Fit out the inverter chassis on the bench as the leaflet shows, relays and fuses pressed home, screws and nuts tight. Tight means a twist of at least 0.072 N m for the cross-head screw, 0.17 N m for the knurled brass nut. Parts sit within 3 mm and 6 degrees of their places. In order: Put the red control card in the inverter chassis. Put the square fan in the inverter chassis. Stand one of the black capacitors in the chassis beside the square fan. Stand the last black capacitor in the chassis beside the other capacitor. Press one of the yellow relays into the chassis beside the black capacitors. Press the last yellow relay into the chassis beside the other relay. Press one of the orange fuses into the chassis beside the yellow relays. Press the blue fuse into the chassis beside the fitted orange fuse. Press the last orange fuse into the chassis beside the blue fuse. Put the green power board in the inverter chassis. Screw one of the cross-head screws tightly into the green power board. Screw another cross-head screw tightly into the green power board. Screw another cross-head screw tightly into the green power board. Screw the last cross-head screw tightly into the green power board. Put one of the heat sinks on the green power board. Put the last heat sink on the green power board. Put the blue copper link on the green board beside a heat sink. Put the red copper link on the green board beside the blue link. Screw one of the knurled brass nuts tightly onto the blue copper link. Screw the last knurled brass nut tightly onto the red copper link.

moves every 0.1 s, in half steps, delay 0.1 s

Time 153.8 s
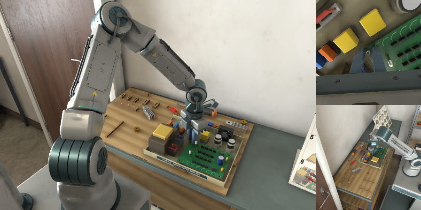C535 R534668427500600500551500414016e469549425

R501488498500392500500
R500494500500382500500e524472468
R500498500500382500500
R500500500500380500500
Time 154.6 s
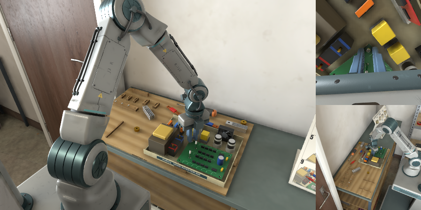C535 R533666428501600500585499552016e479539411

R500500500499380502500
R500500500500380500500
R500498500500382500500
R500500500500382500500
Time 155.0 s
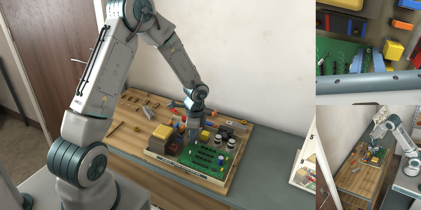C535 R532666427501600500512500599016e486536404

R502500501500382500500
R500500500500382500500
R498500499499380502500
R498500499499380502500
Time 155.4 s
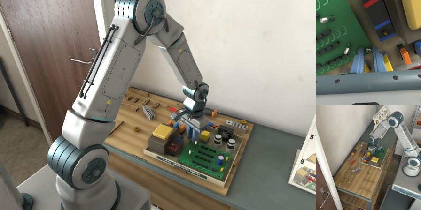C535 R532666427500600500431500572016e492535397

R500500500500382500500
R500500500500382500500
R500500500500380500500
R500500500500380500500
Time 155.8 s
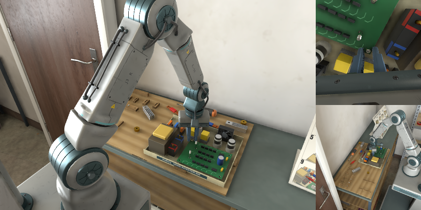C535 R533666426500600500402500480016e500535388

R500500500500382500500
R500500500500382500500
R500500500500382500500e526508473
R500500500500382500500
